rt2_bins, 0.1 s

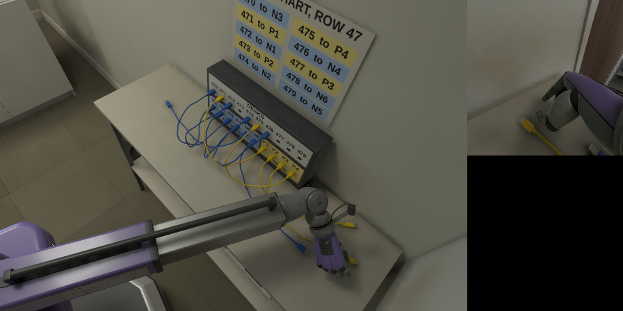R 832 -334 51, 49 -41 -77, -64 -77 0, 8, tips 15 28 122, 15 67 123, 6 36 87, -9 32 79, -18 32 70. Base. Camera 419 -312 873, 33 46 -82, 85 -52 5

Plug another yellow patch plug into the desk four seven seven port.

0 137 130 125 128 126 132 232 128 128 128 128 128 128 128 128 128 128 128 128 128 128 128 128 128 128
